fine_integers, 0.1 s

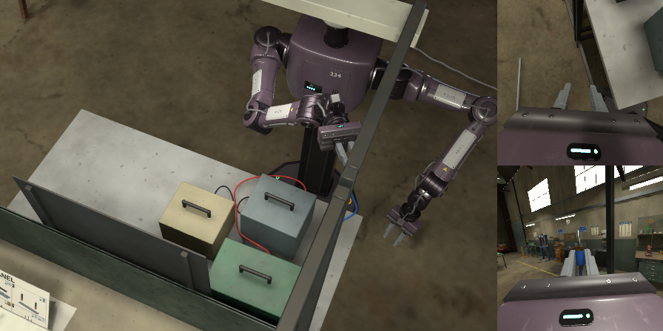R 630 186 837, 84 50 21, 51 -86 0, 17. L 431 387 155, 37 -17 -91, -42 -91 0, 35. Base. Camera 1442 221 2046, -50 -19 -85, -36 93 0
63007,18625,83733,-16902,-4640,-20900,1658,43131,38664,15461,29146,-6397,6200,3511,0,0,0

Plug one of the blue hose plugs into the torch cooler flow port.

63062,19732,80891,-16682,-4939,-20608,23,43156,38651,15531,29144,-6395,6203,3511,16,1,0
